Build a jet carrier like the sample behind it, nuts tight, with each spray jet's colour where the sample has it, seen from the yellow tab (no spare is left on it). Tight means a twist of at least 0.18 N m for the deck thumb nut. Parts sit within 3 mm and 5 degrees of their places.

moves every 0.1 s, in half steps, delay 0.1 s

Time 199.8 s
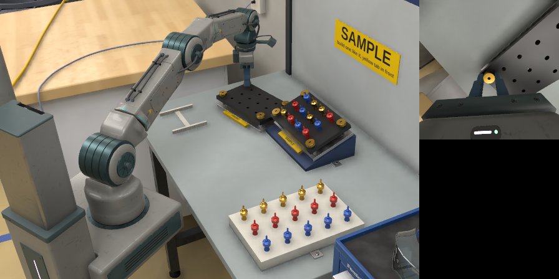C533 R513729690499600500486500401025e467660615

R501500497497622499500
R501500497497622499500
R501500497498622501500
R501500497498622501500
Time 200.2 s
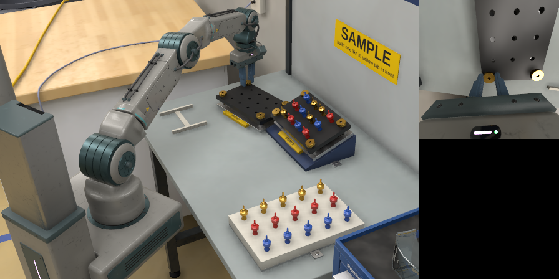C533 R513729690500600500421500438025e464660617

R501500497498622501500
R500500496497614499500
R500500496498572501500
R500500496498528501500
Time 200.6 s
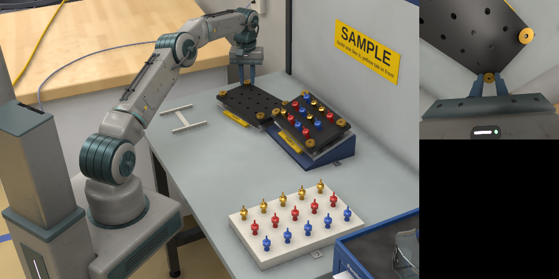C533 R513729690500600501404500526025e462660618

hold
hold
R500500500500500500500
hold
hold
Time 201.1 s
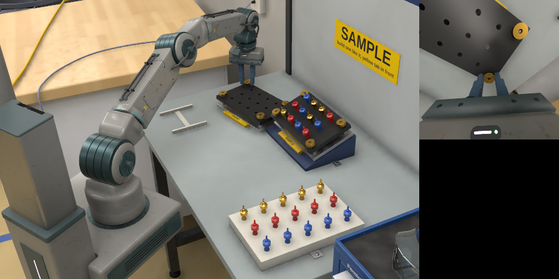C533 R513729690500600501405500532025e462661618

hold
R501500497500450500510
R500500496500402500507
R499500498500378500500
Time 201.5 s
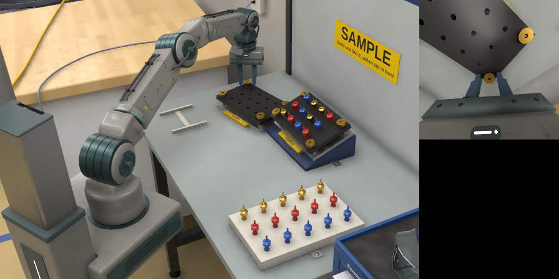C533 R514730689500600500400500510035e462661618

R498500501500378500500
R500500500500378500500
R500500500500378500500
R500498500503378501500
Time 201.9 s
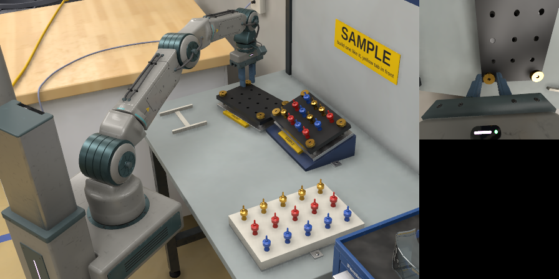C533 R513730689500600500429500430032e464660617

R500498500501378502500
R500498500500378500500
R500500500500378500500
R500500500500378500500
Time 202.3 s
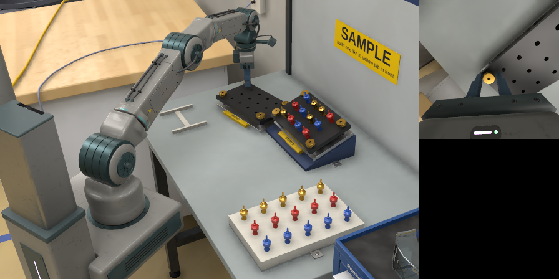C533 R513730689500600500509500400032e467660616

R500500500500378500500
R500500500500380500500
R500500500501380502500
R500500500501378502500
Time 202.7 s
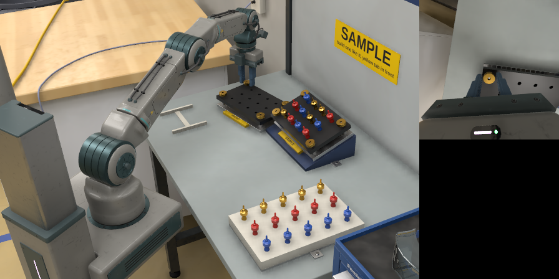C533 R513729690500600500582500443032e469660614

R502500499500378500500
R501500497500378500500
R499500498500378500500
R500500500500378500500
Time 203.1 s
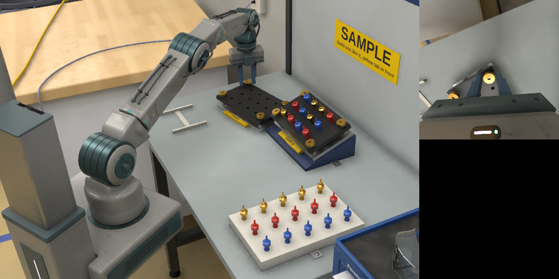C533 R513729690500600500596500527032e471661613

R500500500500378500500
R500500500501378502500
R500500500501378502500
R500498500502378499500
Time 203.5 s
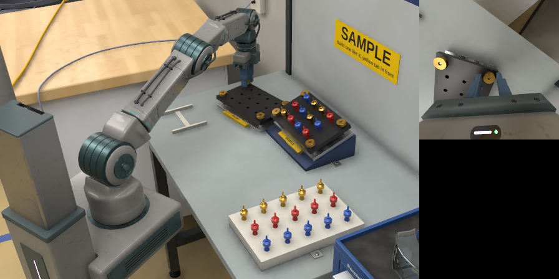C533 R513729690500600500541501591032e473661612

R500498500502378499500
R500498500500378500500
R500502500500396500468
R501500502500476500500
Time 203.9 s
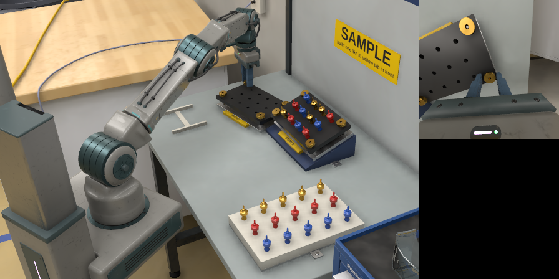C533 R513729690500600500457500590032e475662611

R502498499500564500500
R502498499500612500500
R500498500500622500500
R500498500500624500500
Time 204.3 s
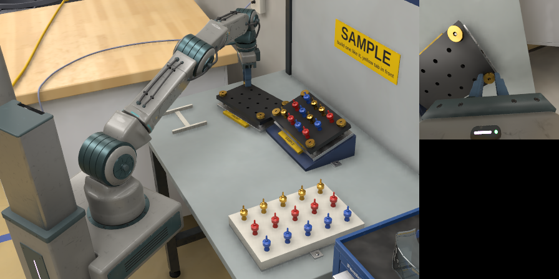C533 R513730690500600500499500600024e474662611

R500498500499622498500
R500498500499622498500
R502498499500622500500
R502498499500622500500e497500503
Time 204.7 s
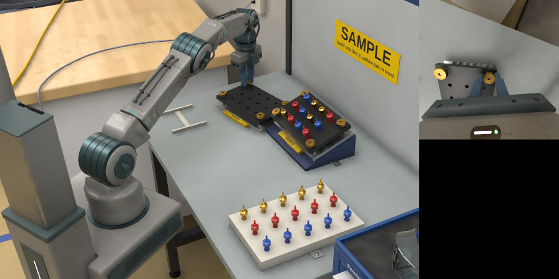C533 R513730690500600500576500565024e472661612

R502498499498622501500
R500498500498622501500
R500498500499622498500
R500498500499622498500
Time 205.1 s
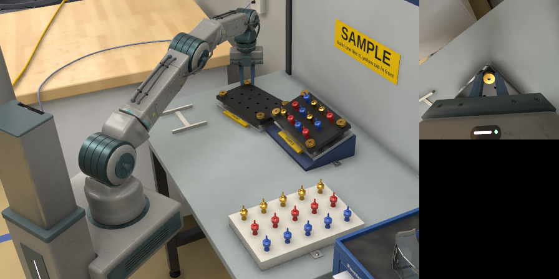C533 R513730690500600500599500483024e471661613

R499498498500622500500
R501498497500622500500
R501498497500622500500
R501498497498622501500
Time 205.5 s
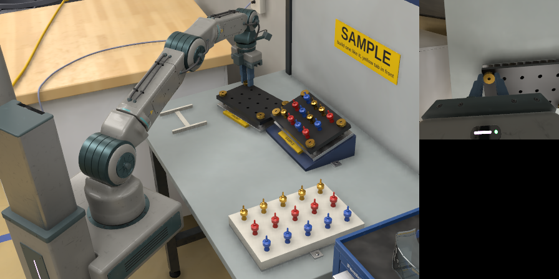C533 R513730690500600500550500413024e468660614

R499498498498622501500
R499498498499622498500
R499498498499622498500
R499498498498622501500
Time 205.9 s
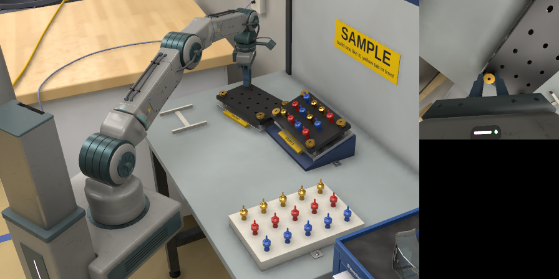C533 R513730690500600500465501406024e466659616

R499498498498622501500
R499498498498622501500
R499500498498622501500
R499500498498622501500
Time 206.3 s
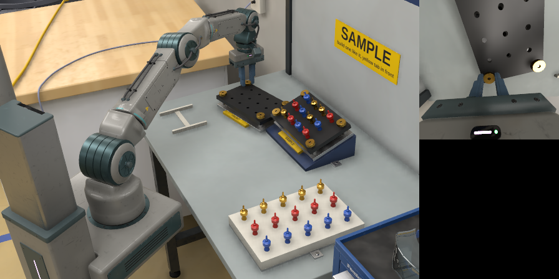C533 R513730689500600500406500467024e464660617

R499500498498614501500
R499500498498572501500
R499500498500528500500
hold
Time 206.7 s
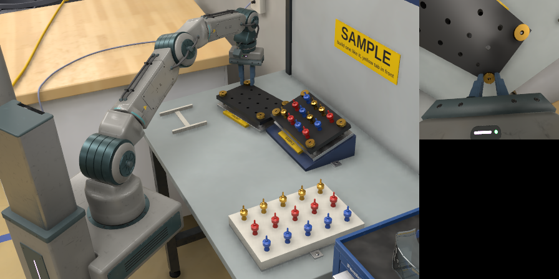C533 R513730689500600500405500531024e462661619

hold
R500500500500500500500
hold
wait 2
R499500498498452501510
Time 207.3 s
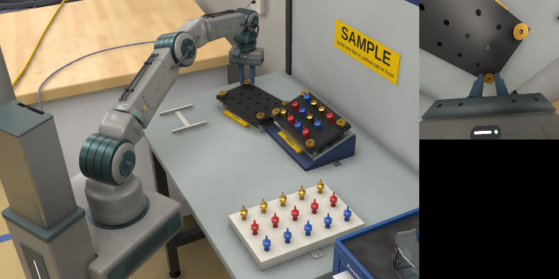C533 R513730689500600501405500532024e461660618

R499498498500406500508
R502498499500384500500
R502498499500384500500
R502502499500384500500
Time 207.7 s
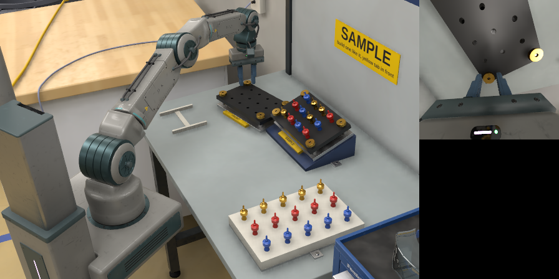C533 R513729689500600500405500469032e463660618

R500500500502382499500
R500498500502382499500
R500498500500382500500
R500500500500384500500
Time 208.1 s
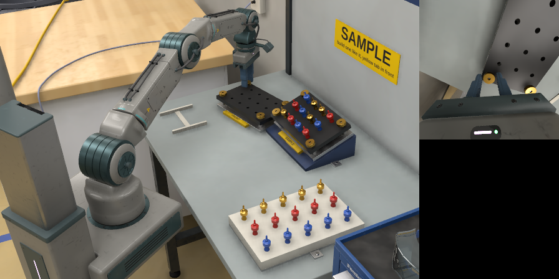C533 R513730689500600500460500408032e465660616

R500500500500384500500
R500498500500384500500
R500498500501382502500
R500500500501382502500
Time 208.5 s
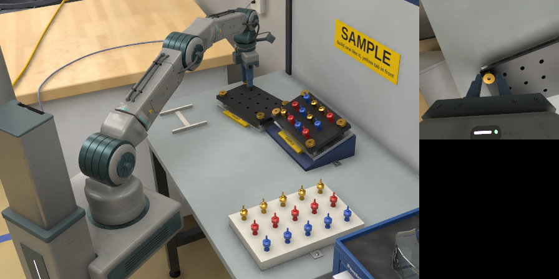C533 R513729690500600500542500409032e467660615

R501500497500384500500
R500500500500384500500
R498498501500382500500
R502500499500382500500
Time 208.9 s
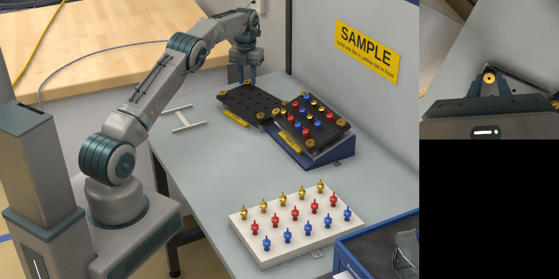C533 R513729690500600500596500471032e469660614

R500500500500384500500
R500500500500384500500
R500500500500384500500
R499500498501382502500
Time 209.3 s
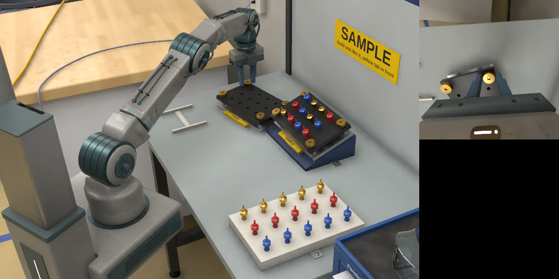C533 R513729690500600500586500552032e471661613

R500500500501382502500
R502500499500384500500
R500500500502398499468
R498500501500474500500
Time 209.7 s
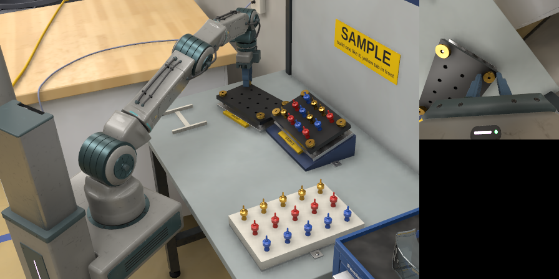C533 R513729690500600500519500598032e473662612

R500498500500556500500
R500498500500602500500
R500498500500610500500
R500498500499610498500
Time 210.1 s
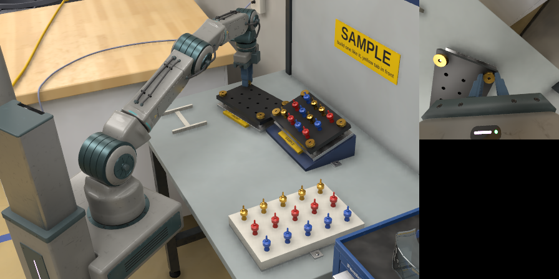C533 R513729690500600500554500584025e473661612

R500498500499610498500
R500498500500612500500
R500498500500610500500
R500498500500610500500
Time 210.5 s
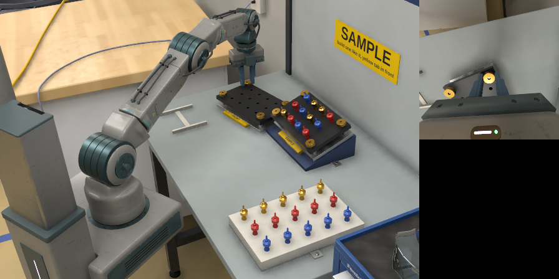C533 R513730690500600500598500520025e471660613

R500498500500610500500
R500498500500610500500
R500498500500610500500
R502498499498610501500
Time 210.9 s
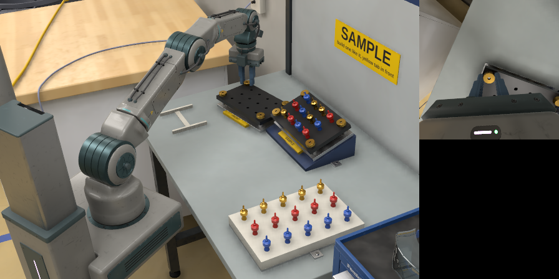C533 R513730690500600500583500445025e469660614

R502498499498612501500
R502498499499612498500
R502500499499610498500
R500500500499610498500
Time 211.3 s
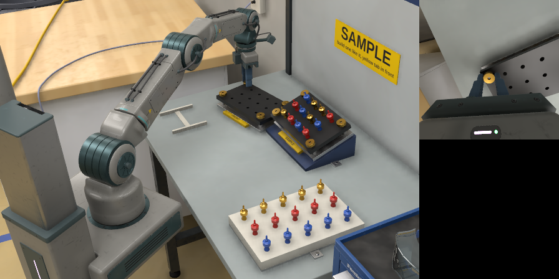C533 R513730690500600500518500402025e467660615

R500500500500604500500
R500500500500566500500
R500498500500526500500
hold
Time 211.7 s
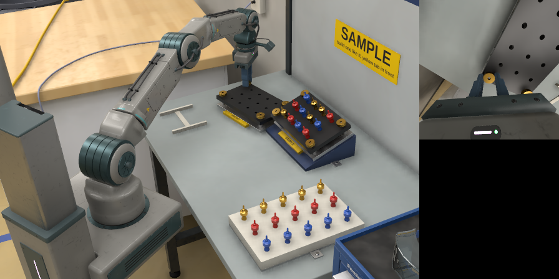C533 R513730690500600500461500408025e465660616

hold
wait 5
R502498499498532501500
R502498499498560501500
R502498499499550498500
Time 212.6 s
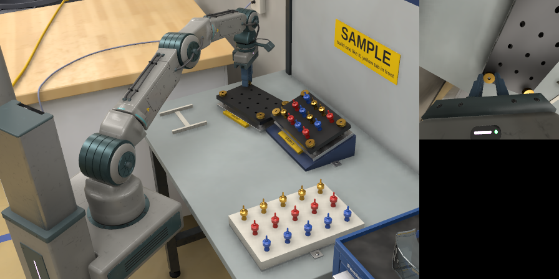C533 R513730690500600500453500412025e465660617

hold
hold
hold
R499498498500534500500
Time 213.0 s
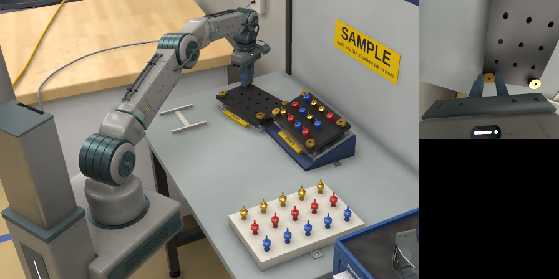C533 R513730690500600500435500424025e464660617

R499498498500562500500
R499498498500548500500
R499498498500520500500
hold
